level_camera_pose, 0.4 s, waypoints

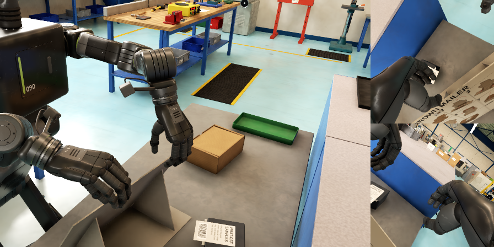R -107 438 518, 44 90 1, 89 -44 -14, 28, tips 15 26 124, 21 69 126, 4 68 126, -12 69 122, -27 70 109. L -22 451 692, -23 95 20, -72 -31 62, 34, tips 15 -23 124, 21 -71 125, 4 -71 125, -13 -72 122, -28 -74 109. Base. Camera 776, 4 46 89, 100 -8 0
R473609380544590501589456486028t500500500i500500500m500500500r500500500l500500500 L494613423477595520428469562034t500500500i500500500m500500500r500500500l500500500 B500500500

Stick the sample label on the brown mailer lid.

R473610380544590501589456486028t500499501i499499499l500499500 L495613423477595520428469562034m500501500r500499500 B498481506
